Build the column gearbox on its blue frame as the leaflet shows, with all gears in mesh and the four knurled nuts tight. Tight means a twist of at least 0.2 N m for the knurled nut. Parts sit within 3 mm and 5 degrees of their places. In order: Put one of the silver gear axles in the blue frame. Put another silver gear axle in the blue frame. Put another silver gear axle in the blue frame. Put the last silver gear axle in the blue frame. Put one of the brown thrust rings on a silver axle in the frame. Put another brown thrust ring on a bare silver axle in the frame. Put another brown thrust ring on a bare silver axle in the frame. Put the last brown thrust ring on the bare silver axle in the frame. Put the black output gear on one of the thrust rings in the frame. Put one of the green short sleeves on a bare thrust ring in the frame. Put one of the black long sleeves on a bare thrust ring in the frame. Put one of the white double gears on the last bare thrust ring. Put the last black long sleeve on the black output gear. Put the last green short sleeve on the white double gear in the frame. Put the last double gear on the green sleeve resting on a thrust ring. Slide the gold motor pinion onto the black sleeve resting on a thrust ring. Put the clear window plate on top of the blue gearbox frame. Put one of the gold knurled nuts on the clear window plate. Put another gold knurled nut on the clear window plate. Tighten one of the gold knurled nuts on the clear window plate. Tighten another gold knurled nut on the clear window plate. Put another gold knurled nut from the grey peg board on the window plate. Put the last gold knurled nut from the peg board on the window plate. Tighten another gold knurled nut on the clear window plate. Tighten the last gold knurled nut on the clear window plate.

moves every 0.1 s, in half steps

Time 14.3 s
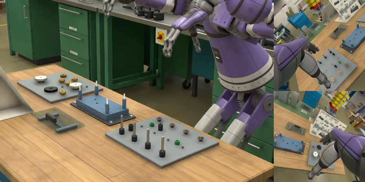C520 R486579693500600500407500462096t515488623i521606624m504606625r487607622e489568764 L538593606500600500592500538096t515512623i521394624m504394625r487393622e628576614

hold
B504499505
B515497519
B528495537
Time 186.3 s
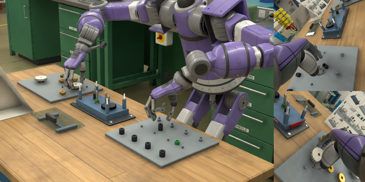C520 R438654698499600499441499419049t515513625i524577626m506577625r490542556e458597794 L522648599497600501599503490032t515477625i523431625m506429625r490460566e619593609

R500456500
R503440494
R512426481502504500500
R520420464502506500500 L500502500
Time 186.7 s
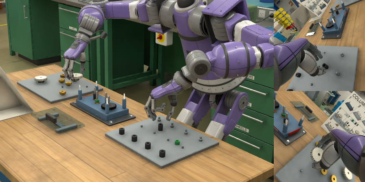C520 R439644697499600499441499419049t515513625i524577626m506577625r490542556e457594792 L522648600497600501599503490032t515477625i523431625m506429625r490460566e619593609

R532432440500510500500e467484433
R542448421500514500500
R548468410500516500500
R554482404500518500500
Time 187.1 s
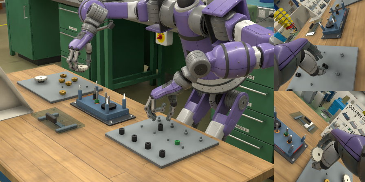C520 R448631681500600499433499426049t514513625i524577626m506577625r490542556e449592774 L522648600497600501599503490032t515477625i523431625m506429625r490460566e619593609

R556492401500520502500e479500365
R554500404500520502500e493496364
R554504402500518500500e507500364
R554506404500516500500e517502375
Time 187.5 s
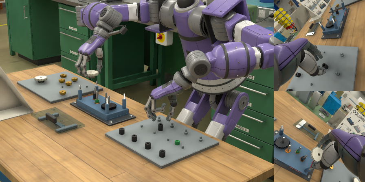C520 R459630660499600500423499436049t514513625i524577626m506577625r490542556e447592744 L522648600497600501599503490032t515477625i523431625m506429625r490460566e619593609

R545512419500514500500
R537518434500510500500
R523518457498506500500
R514518478498504502500
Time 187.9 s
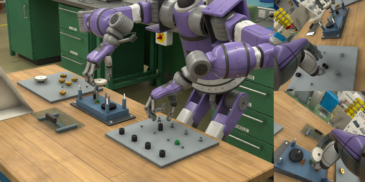C520 R467633645500600500418500443049t514513625i524577626m506577625r490542556e452594726 L522648599497600501599503490032t515477625i523431625m506429625r490460566e619593609

hold
hold
R500500500
hold
hold
